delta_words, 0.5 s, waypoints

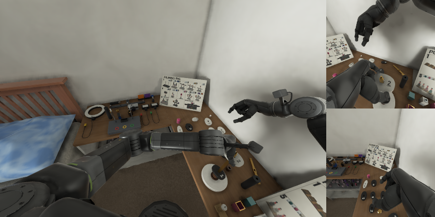R 339 376 371, -58 82 3, 5 0 100, 31, tips 15 15 124, 15 78 126, 6 44 74, -10 40 66, -21 39 59. L 296 453 211, 46 85 -26, -50 0 -87, 39, tips 14 -10 124, 14 -82 125, 6 -45 63, -10 -42 56, -22 -42 50. Base. Head 15 42. Camera 1495, 0 66 75, 100 0 0

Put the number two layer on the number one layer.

R right 0 open 1t501500500m500500500r500501500l500500500 L down 111 away 1 tipaway 0 close 15t501479497i502520497m500500500r500500500l500500500 B500500500 E501500
